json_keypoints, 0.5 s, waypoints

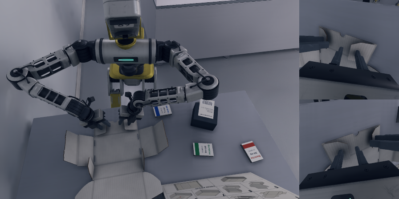R 358 -114 39, -6 40 -92, -14 90 40, 38. L 340 -12 40, 6 -40 -91, -14 90 -41, 38. Base. Camera 787 101 887, -57 2 -82, 1 100 1
{"right": {"points": [365.3, -161.8, 149.2, 361.9, -140.2, 27.8, 353.6, -88.1, 50.9]}, "left": {"points": [332.5, 35.9, 150.0, 335.7, 13.9, 28.6, 343.9, -38.3, 52.0]}, "base": [0.0, 0.0, 0.000]}

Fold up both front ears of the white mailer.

{"right": {"points": [365.0, -160.2, 166.0, 363.8, -151.2, 42.9, 355.1, -97.0, 60.4]}, "left": {"points": [332.2, 34.5, 169.3, 334.4, 26.6, 46.5, 342.4, -25.3, 62.2]}}
